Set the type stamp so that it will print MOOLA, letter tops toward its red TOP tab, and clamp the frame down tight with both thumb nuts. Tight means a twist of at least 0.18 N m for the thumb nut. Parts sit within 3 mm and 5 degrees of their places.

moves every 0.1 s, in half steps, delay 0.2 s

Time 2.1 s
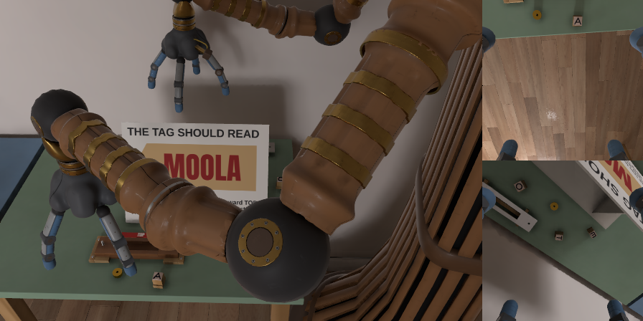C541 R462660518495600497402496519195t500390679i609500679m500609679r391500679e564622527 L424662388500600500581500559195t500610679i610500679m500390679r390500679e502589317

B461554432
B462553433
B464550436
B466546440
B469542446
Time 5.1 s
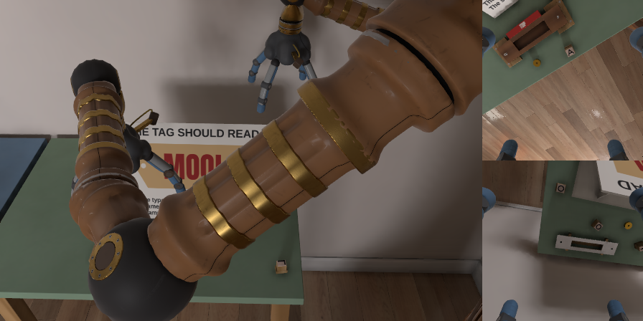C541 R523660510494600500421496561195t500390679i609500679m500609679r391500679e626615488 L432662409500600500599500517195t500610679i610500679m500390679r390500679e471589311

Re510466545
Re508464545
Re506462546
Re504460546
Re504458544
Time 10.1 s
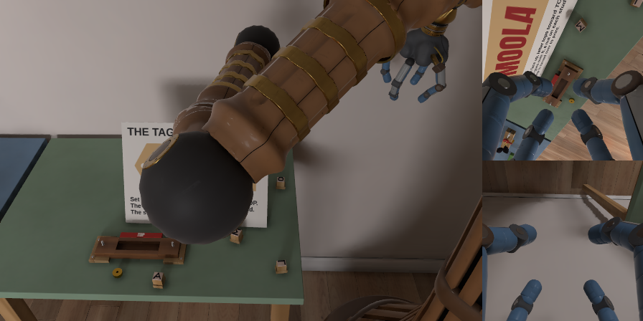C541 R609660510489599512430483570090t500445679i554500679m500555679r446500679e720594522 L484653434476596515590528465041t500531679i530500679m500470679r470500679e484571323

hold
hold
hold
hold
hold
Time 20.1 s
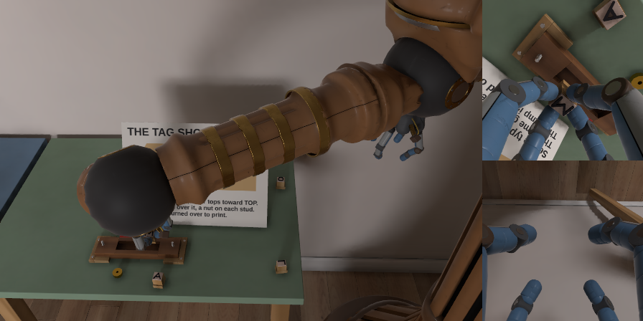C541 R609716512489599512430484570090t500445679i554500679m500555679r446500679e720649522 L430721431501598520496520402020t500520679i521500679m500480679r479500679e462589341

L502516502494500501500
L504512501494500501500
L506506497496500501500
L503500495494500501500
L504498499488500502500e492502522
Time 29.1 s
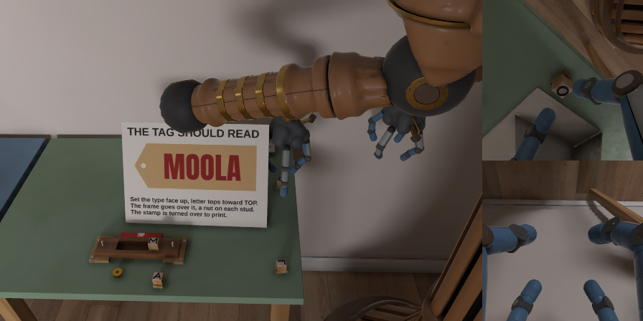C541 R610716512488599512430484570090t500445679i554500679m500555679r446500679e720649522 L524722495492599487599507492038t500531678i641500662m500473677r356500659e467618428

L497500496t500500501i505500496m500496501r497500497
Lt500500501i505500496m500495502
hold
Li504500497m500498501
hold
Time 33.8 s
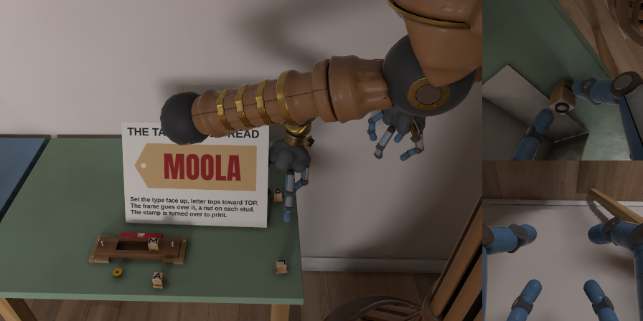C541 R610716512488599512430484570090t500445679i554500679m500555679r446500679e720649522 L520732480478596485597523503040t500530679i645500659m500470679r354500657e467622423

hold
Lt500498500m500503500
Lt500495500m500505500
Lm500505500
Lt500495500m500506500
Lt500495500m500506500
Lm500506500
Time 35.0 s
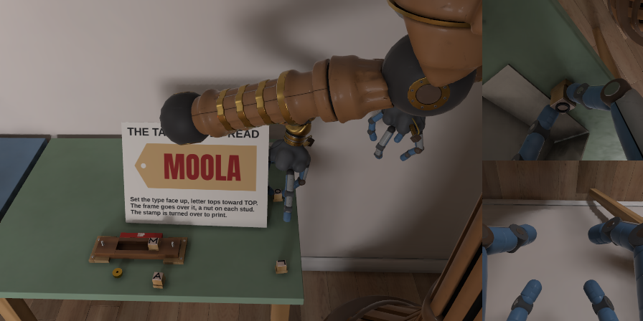C541 R610716512488599512430484570090t500445679i554500679m500555679r446500679e720649522 L520732480478596485597523504022t500521679i645500659m500479679r354500657e467622423

L502494498i494500505r508500506
L504490499t500496498m500505498r508500506
L509484506i494500504r508500506e501490516
L516480511
L522478512
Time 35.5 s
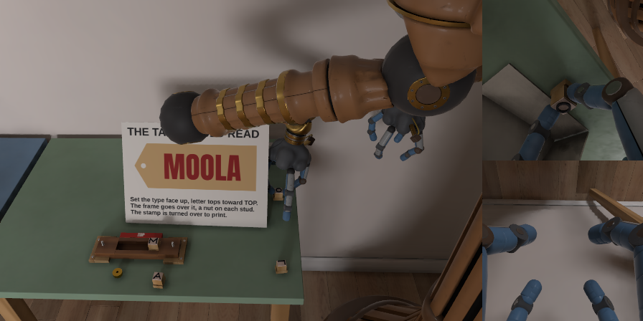C541 R610716512489599512430484570090t500445679i554500679m500555679r446500679e720649522 L521729481478597486597523504021t500521679i636500665m500480679r366500667e467621425

L524480512i495500503r503500501
L520484511
L514488508
hold
hold
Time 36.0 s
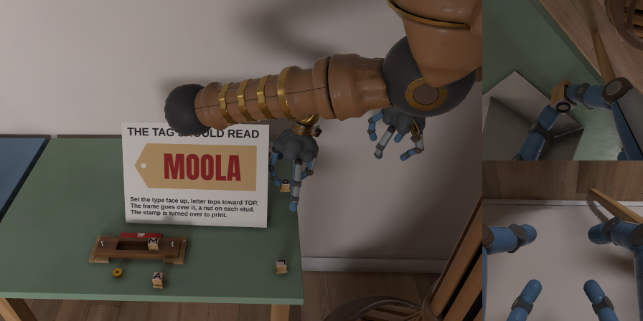C541 R610716512488599512430484570090t500445679i554500679m500555679r446500679e720649522 L526725485478596485597523504021t500521679i631500669m500480679r371500669e469621430

hold
L515492483504510497500
L530482464509520494500e487486482
L535472443513530494500e476474468
L533464425513538492500e469468451
L514458406510544490500e457448428
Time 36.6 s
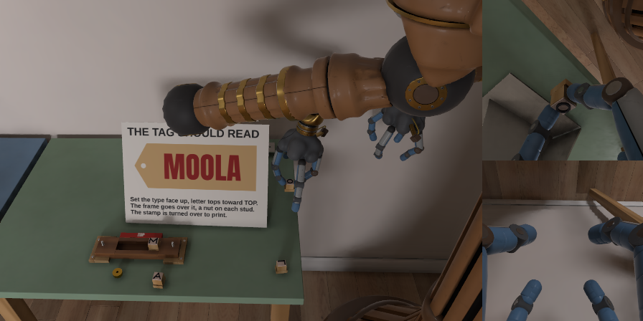C541 R610716512488599512430484570090t500445679i554500679m500555679r446500679e720649522 L531722478480598494598520491021t500521679i630500669m500480679r370500669e466618425

L488458397508546488500e447420410
L458462400505548491500e450398401
L435468408499552494500e458380402
L417478421495552497500e471366416
L405482434494552501500e485358436
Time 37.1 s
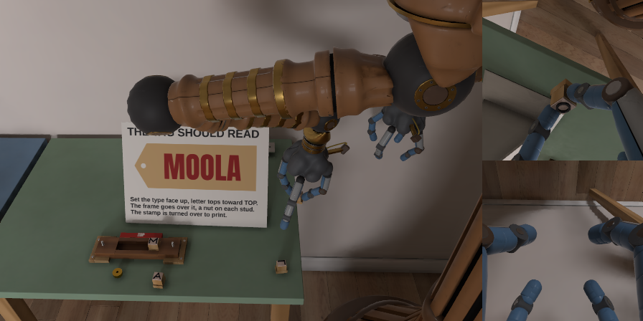C541 R609716512488599512430484570090t500445679i554500679m500555679r446500679e720649522 L526711452488599509584514448021t500521679i630500669m500480679r370500669e453595401

L397484447494554503500e498360454
L393486456495552505500e505372459
L390488465497550507500e509410435
L391492471499548506500e512454408
L390500477499546508500e511482403
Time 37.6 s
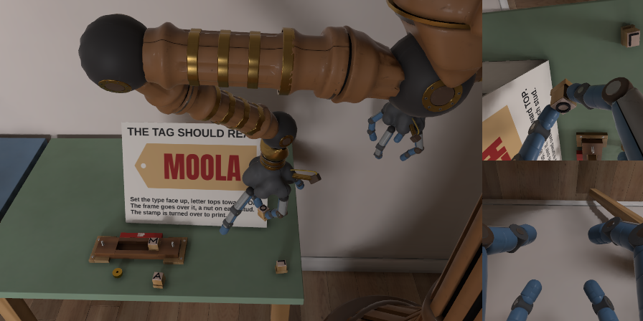C541 R609716512488599512430484570090t500445679i554500679m500555679r446500679e720649522 L500707439490599510551514415021t500521679i630500669m500480679r370500669e453561383

L387506481500544510500e512500408
L386514486502540512500e513518412
L388518489504536511500e514532416
L388518489506528509500e517546414
L388520489507516507500e521562411
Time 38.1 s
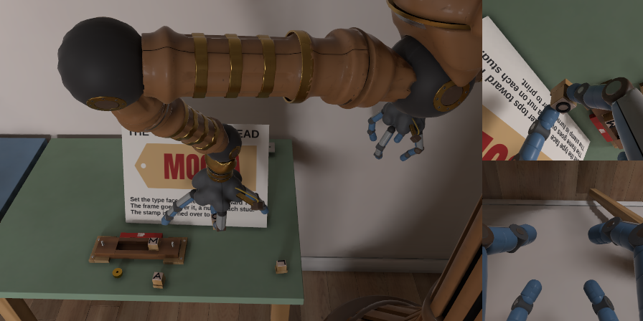C541 R609716512489599512430484570090t500445679i554500679m500555679r446500679e720649522 L469709434487598515511517402021t500521679i630500669m500480679r370500669e456561358

L388522487509508505500e524574417
L390522489512502500500e526578426
L403520491514500498500e526574439
L417516492513502496500e523570455
L438512493513502496500e516550473
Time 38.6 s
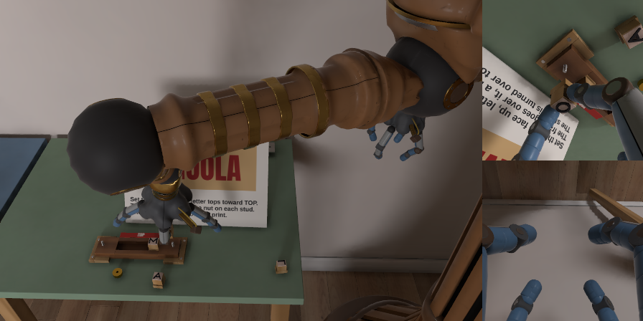C541 R609716512489599512430484570090t500445679i554500679m500555679r446500679e720649522 L437715432488596525499525403021t500521679i630500669m500480679r370500669e462579338

L459508495514500498500
L479502498510500500500
hold
hold
hold
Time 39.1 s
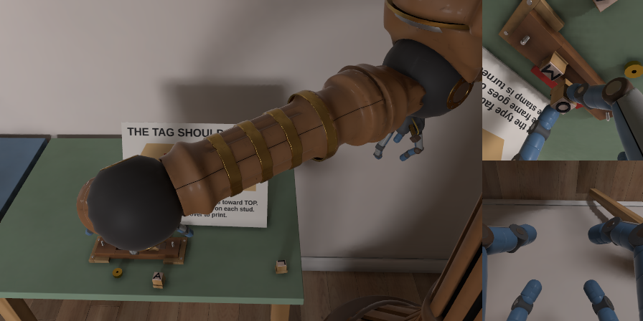C541 R609716512489599512430484570090t500445679i554500679m500555679r446500679e720649522 L424718430491593535499535406021t500521679i630500669m500480679r370500669e465587333

L502498500
hold
L504504499
L506518501498502502500
L507526503496502503500
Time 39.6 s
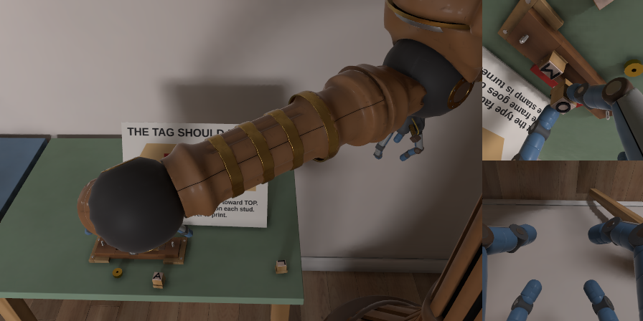C541 R609716512489599512430484570090t500445679i554500679m500555679r446500679e720649522 L424719430491593535499535406021t500521679i630500669m500480679r370500669e465587333

L505524503494502501500e495524515
L503518504494502501500e498526511
L502514502494500501500e501526506
L504508499e501518504
L503502495496498501500e499506504
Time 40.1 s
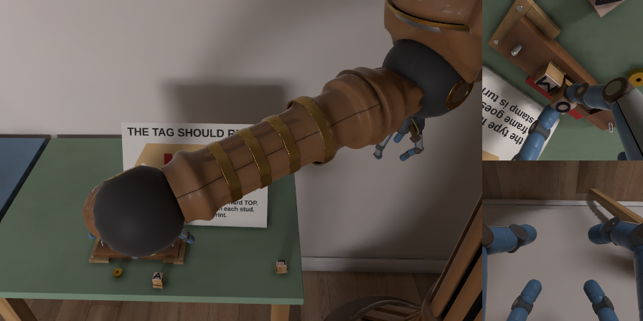C541 R609716512489599512430484570090t500445679i554500679m500555679r446500679e720649522 L424726431491595531497530405021t500521679i630500669m500480679r370500669e465594335

L504500497492500499500
L503498504486500500500
L503502508482500501500t500495498m500504499r500500501
L504504509484500501500e484506537
L505506505488500502500e497520515
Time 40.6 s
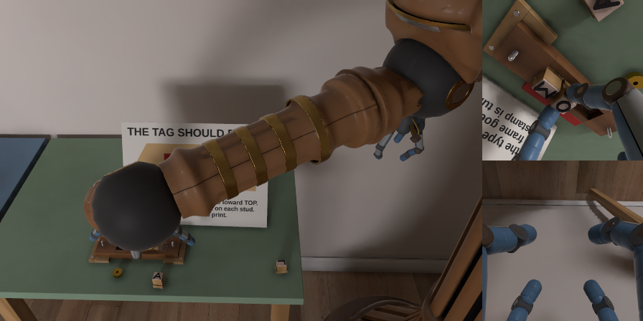C541 R609716512489599512430484570090t500445679i554500679m500555679r446500679e720649522 L424727431491598520497520402020t500520678i630500669m500480679r370500669e462593341

L506508501
L508508501t500497499m500506497e506524497
hold
hold
hold
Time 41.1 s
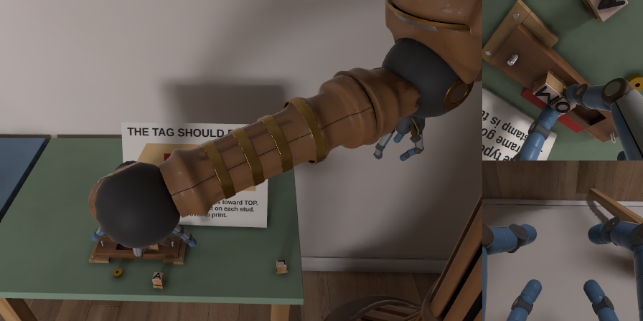C541 R609716511489599512430484570090t500445679i554500679m500555679r446500679e720649522 L425729432490598516497516401020t500520678i630500669m500480680r370500670e462598342

Lt500498499m500504498
Lt500499499m500502499
Lt500501500m500499500
Lt500501500m500499500
Lt500502500m500498500
Lt500502500m500497500
L502498500t500505500i502500499m500494500r498500499
Lt500508500i508500494m500492499r491500494
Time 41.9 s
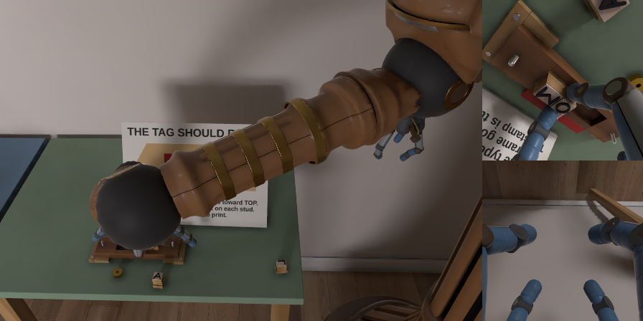C541 R609716512489599512430484570090t500445679i554500679m500555679r446500679e720649522 L425729432490598516497516401024t500522678i630500669m500478680r370500670e462598342

Li511500492r488500491
Li511500492r489500491
L502496500t500503501i508500494r492500493
L505478503t500503501i505500496
L510454508t500501501r497500497
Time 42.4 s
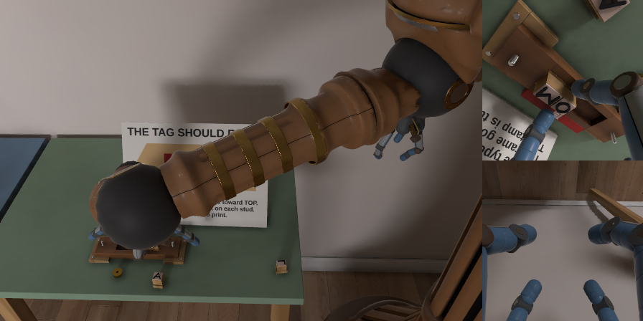C541 R609716512489599512430484570090t500445679i554500679m500555679r446500679e720649522 L425729432490598516497516401039t500529678i642500661m500470679r359500661e462598342

L521434525500496502500i502500498
L532422543501494504500t500499500e490456510
L540412554501494506500e485448521
L543404559501494506500r499500500
L544400563501494504500
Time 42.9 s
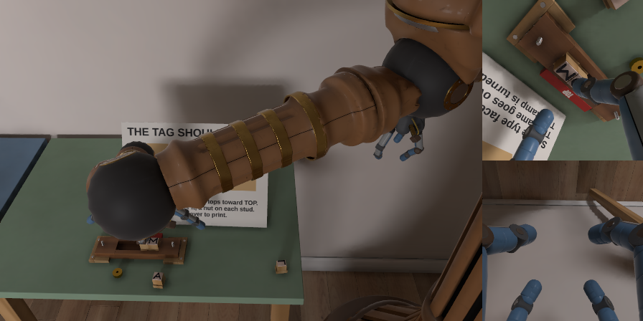C541 R609716512489599512430484570090t500445679i554500679m500555679r446500679e720649522 L430713439487598517500517401041t500530679i645500658m500470679r355500658e461587342

L544402565500496502500
Re498500502 L544404567502496500500e483452544
L545404569502494498500e484448548
L547408573501494496500e484454560
L548412577501496496500
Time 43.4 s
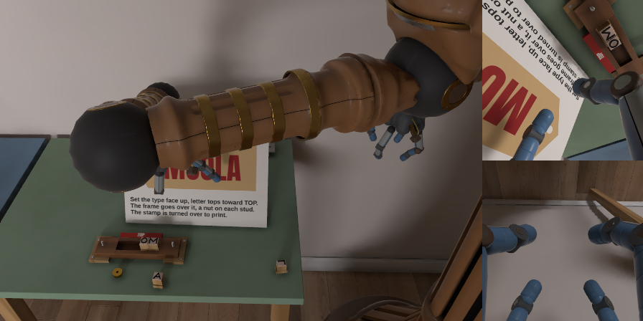C541 R609716512489599512430484570090t500445679i554500679m500555679r446500679e720649522 L441686457483597517505518402041t500530679i646500657m500470679r354500657e457573352

L548420585499496496500
L549430591499494494500e485470588
L552450598499492494500e486482604
L551466605499490496500e490492616
L552490609497486496500
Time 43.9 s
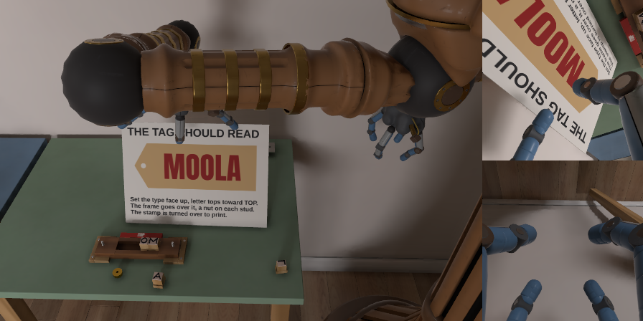C541 R609716512489599512430484570090t500445679i554500679m500555679r446500679e720649522 L454664481486598516512518402041t500530679i646500657m500470679r354500657e453564374

L553512606497484496500
L552538598497482496500e506536625
L550560587499478496500e513546618
L547580573499472494500e516564601
Re498498500 L545594557499466492500e519578586
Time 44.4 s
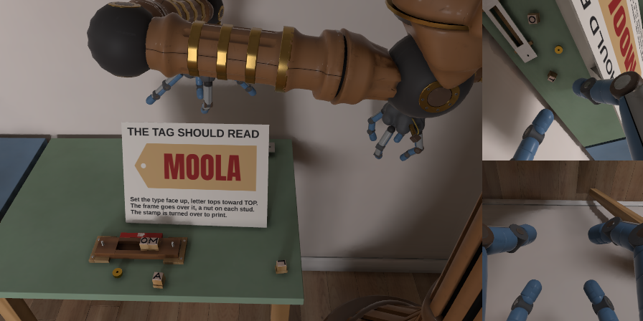C541 R609716512489599512430484570090t500445679i554500679m500555679r446500679e720649522 L470670512488599510530513406041t500530679i646500657m500470679r354500657e453571408

L541606537501458492500e520582566
L540614521501450492500e521586549
L535618504499446492500e523592537
L533616490498448490500e522590522
L527602481499454492500e517576507
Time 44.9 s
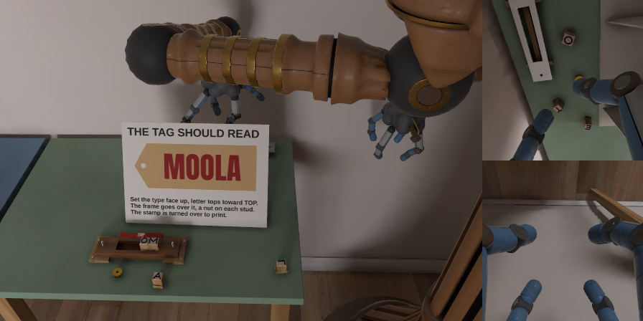C541 R610716512489599512430484570090t500445679i554500679m500555679r446500679e720649522 L480696523493600504564507424041t500530679i646500657m500470679r354500658e459593426

L521582480499464494500e514562500
L515560483499474496500e512548500
L512540486499482496500e508532499
L505520493
L501504496502498500500
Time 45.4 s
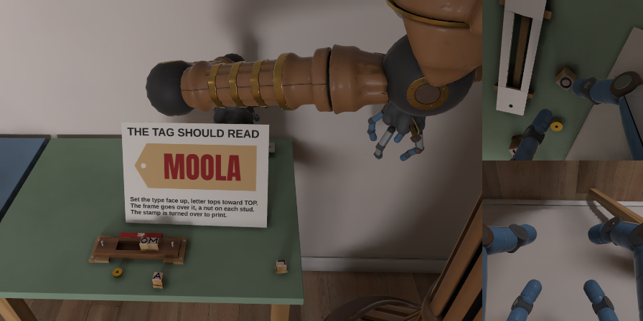C541 R610716512489599512430484570090t500445679i554500679m500555679r446500679e720649522 L487720519499600500587500451041t500530679i646500657m500470679r354500658e463608426

hold
hold
L498516498
L498534498
L500540498
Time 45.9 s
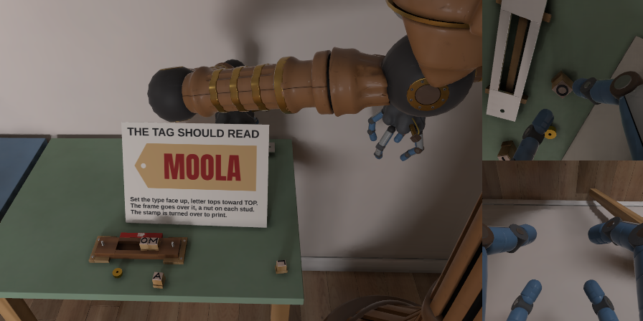C541 R610716512488599512430484570090t500445679i554500679m500555679r446500679e720649522 L487723519500600500589500454041t500530679i646500657m500470679r354500658e463610426

L500534498
L502524498
L502512498e506504509
L499504496
hold
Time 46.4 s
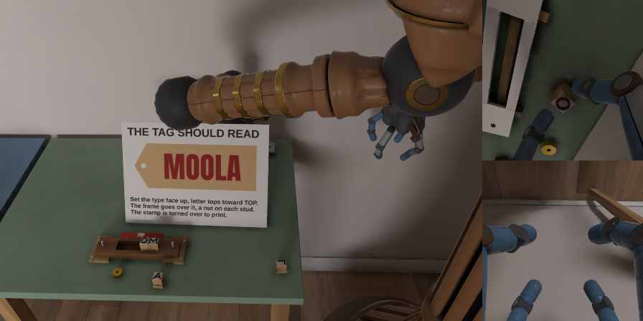C541 R610716512489599512430484570090t500445679i554500679m500555679r446500679e720649522 L487731519500600500588500453041t500530679i646500657m500470679r354500658e465615427

L502498498
hold
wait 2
Lt500494500m500505500
hold
Lm500505500
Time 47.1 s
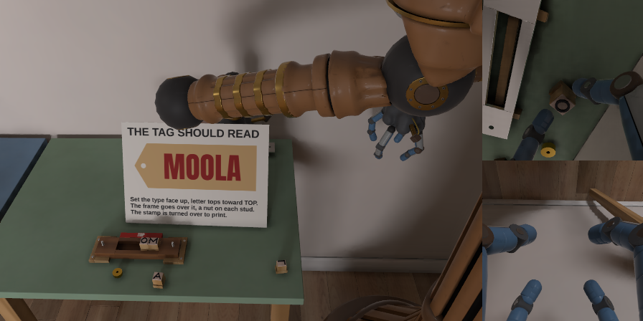C541 R610716512489599512430484570090t500445679i554500679m500555679r446500679e720649522 L487732519500600500588500453039t500529679i646500657m500470679r354500658e465615427

Lt500494500m500505500
Lt500495500m500505500
Lt500494500m500505500
Lt500494500m500506500
Lt500494500m500506500
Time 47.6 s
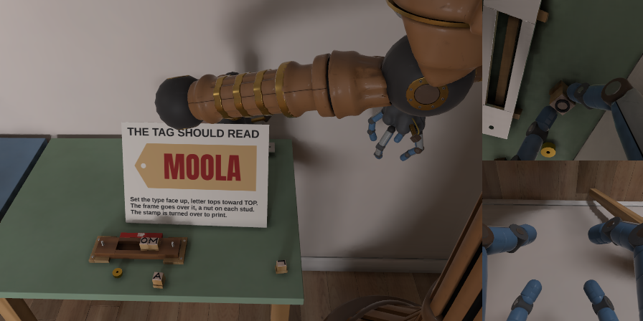C541 R610716512489599512430484570090t500445679i554500679m500555679r446500679e720649522 L487732519500600500588500453022t500520679i646500657m500478679r354500658e465615427

Lt500498498i500500501m500504498
Lt500497497i495500504m500506496r503500503
L500490500i493500506r506500505
L498472500500502502500i492500506m500505497r507500506
L492450503501512504500i493500505r506500505
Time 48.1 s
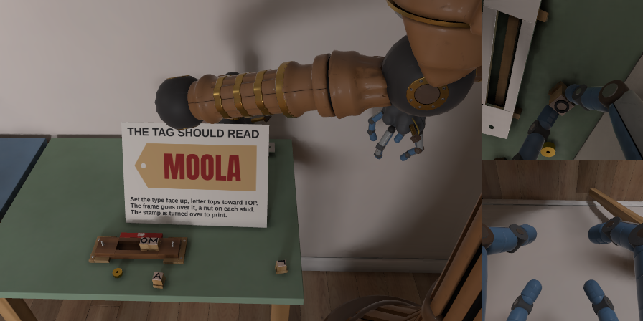C541 R610716512489599512430484570090t500445679i554500679m500555679r446500679e720649522 L487730519500600500588500453019t500519679i641500661m500480679r358500661e465614427

L485432509503524504500i493500505r506500505e487454504
L476414512503534508500e485440505
L470398511504542509500i496500503r502500502e482428499
L467388508504548509500i496500503e480420491
L465384498502550512500e480418481
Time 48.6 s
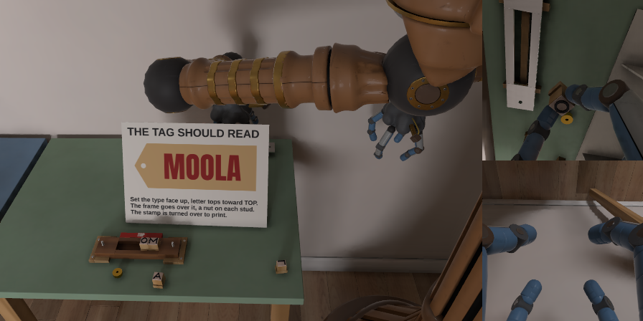C541 R610716512489599512430484570090t500445679i554500679m500555679r446500679e720649522 L482710522494600504573507432019t500519679i633500667m500480679r364500666e460599426

L463386486502548512500e480416467
Re494502501 L463390474502544512500e482420456
Re496502501 L460394460502538512500e482422442
L460400446502532510500e483428426
L458406434503526508500e487434415
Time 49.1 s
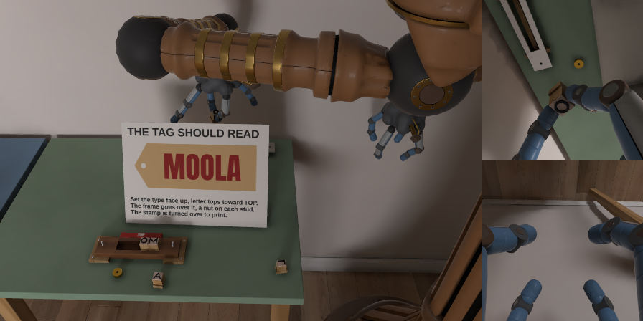C541 R610716512489599512430484570090t500445679i554500679m500555679r446500679e720649522 L471679517486598512535516408019t500519679i630500669m500480679r365500667e455576414

L454418423503520508500e491440404
L452434413501514506500e496450399
L449450405501512504500e502460394
L448476400500510502500e505480391
L447506396500508502500e508500397
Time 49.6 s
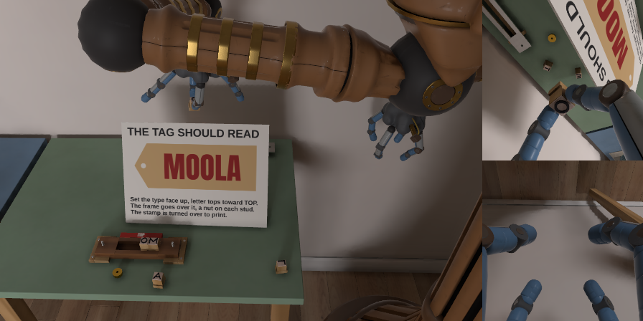C541 R610716512488599512430484570090t500445679i554500679m500555679r446500679e720649522 L456657493481597518514521403019t500519679i630500669m500480679r365500667e453559385

L448534400498508500500e510514405
L451556407498506500500e510528417
L452568415500504500500e510536431
L453574419498506498500e510540441
L454580423498506498500e511546445
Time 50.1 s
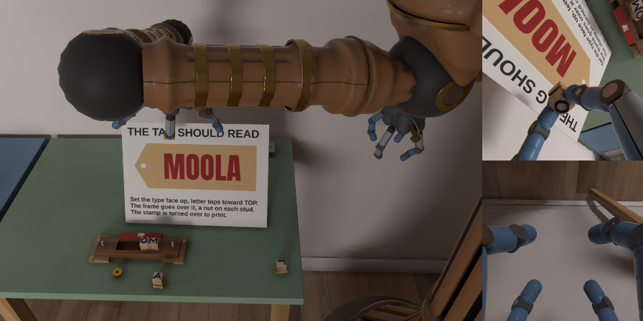C541 R609716512489599512430484570090t500445679i554500679m500555679r446500679e720649522 L443669469482597519508521402019t500519679i630500669m500480679r365500667e456563358

L457584426499506496500e511548449
L457584430499506494500e511552459
Re498502502 L456586433499506494500e512552465
L458588434501508492500e512556467
L456586433503508491500e512558476
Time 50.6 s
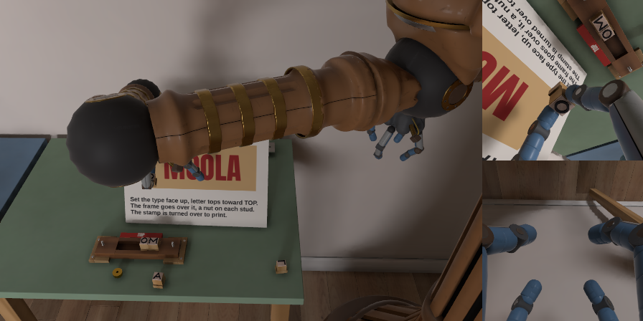C541 R609716512489599512430484570090t500445679i554500679m500555679r446500679e720650522 L430693449489598519502519402019t500519679i630500669m500480679r365500667e459578345

L461582438503506491500
L464570447501506492500
L473554460501506492500
L483540471501504494500
L491522481
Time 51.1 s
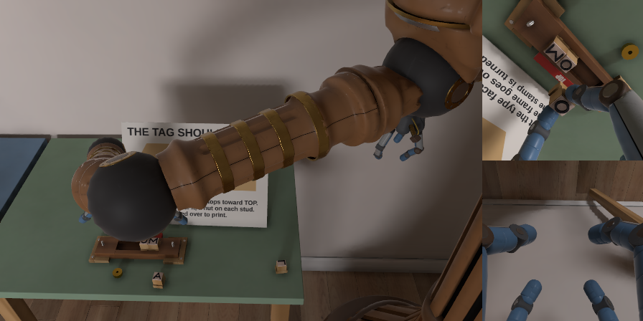C541 R609716512489599512430484570090t500445679i554500679m500555679r446500679e720649522 L419715433500598521497521402019t500519679i630500669m500480679r365500667e463593339

L497506492
L502498498
hold
hold
hold
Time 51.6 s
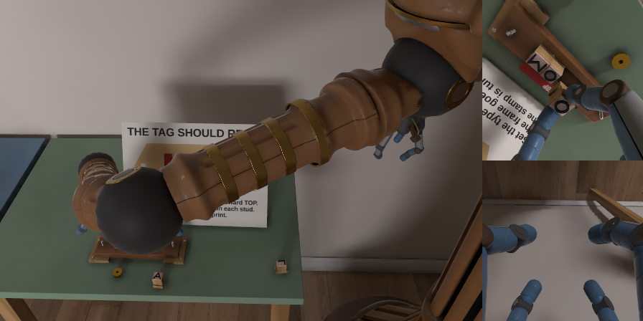C541 R609716512489599512430484570090t500445679i554500679m500555679r446500679e720649522 L418718431501598521497521402019t500519679i630500669m500480679r365500667e464596339

hold
L504496501
hold
L504496501
Le495494507
hold
L502500500
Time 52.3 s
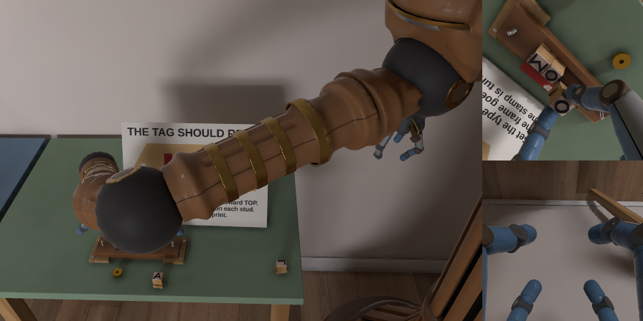C541 R609716512489599512430484570090t500445679i554500679m500555679r446500679e720649522 L418718431501598521497521402019t500519679i630500669m500480679r365500667e463595339

L504510497503502506500
L505518495504502509500
L506520497499500506500
L505518503496500503500
L503516504494500501500
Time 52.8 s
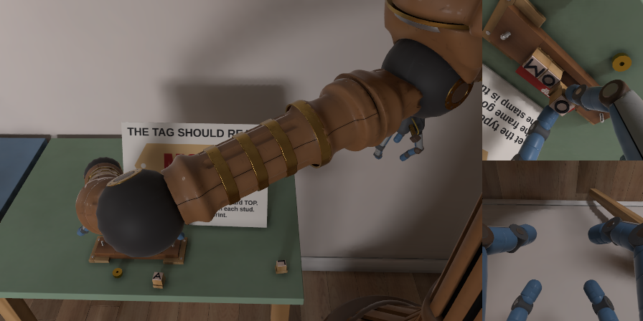C541 R609716512489599512430484570090t500445679i554500679m500555679r446500679e720649522 L418722431497598522495522403019t500519679i630500669m500480679r365500667e464597339

L502514502494500501500
L504506499496500501500
L503500495494500501500
L504498499488500502500
L505500507484500501500
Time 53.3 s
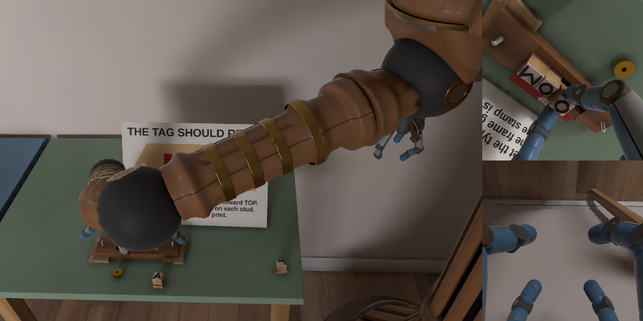C541 R609716512489599512430484570090t500445679i554500679m500555679r446500679e720649522 L418725431496599516495515401019t500519679i630500669m500480679r365500667e462598342

L504502509484500501500
L503504508486500502500
L505506503492500501500e489496530
L504506499
L504502499
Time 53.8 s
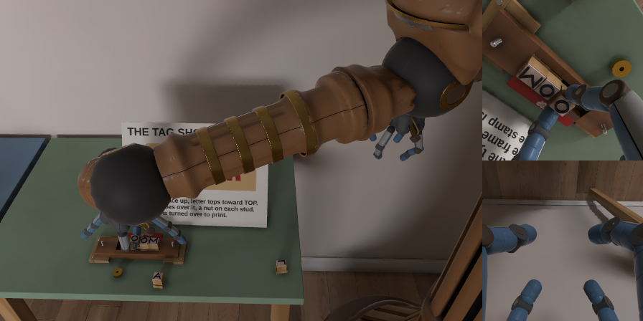C541 R609716512489599512430484570090t500445679i554500679m500555679r446500679e720649522 L419727432496600505495504400019t500519679i630500669m500480679r365500667e458596352

L506502499
hold
hold
hold
L502494500
L500490500
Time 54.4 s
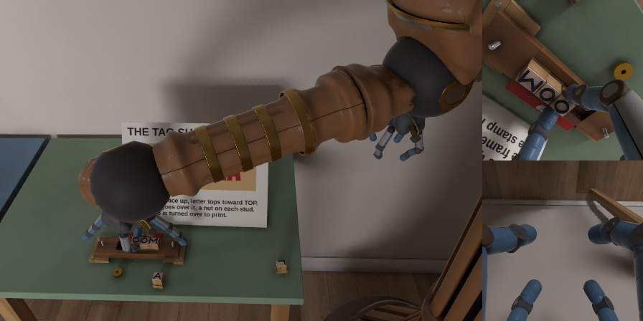C541 R609716512489599512430484570090t500445679i554500679m500555679r446500679e720649522 L419728432496600505495504400019t500519679i630500669m500480679r365500667e458596352

L500480500
L500468500
L502458500
L510454498500498502500
L533456494504488513500e516488452
